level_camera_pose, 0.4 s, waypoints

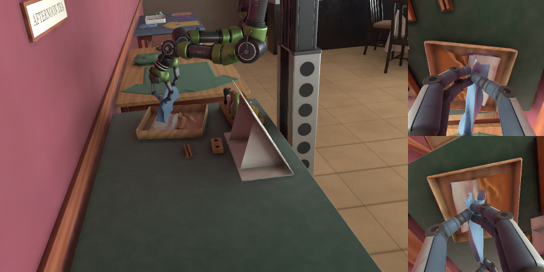R -198 558 1803, 2 100 0, 99 -2 -16, 0, tips 0 -14 144, 12 -2 144, -12 -3 145. L -226 568 1615, 1 100 0, -100 1 7, 0, tips 0 -1 143, 12 -16 144, -12 -11 146. Base. Camera 743, -3 42 90, 100 7 0
R450639701502600500599498484000t500500500i500500500m500500500 L444642654501600500400501507000t500500500i500500500m500500500 B500500500

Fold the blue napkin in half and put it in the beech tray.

R446646701502600500598498483000t500514494i500491495m500489494 L439649654502600500400502508000t500486492i500504499m500517493
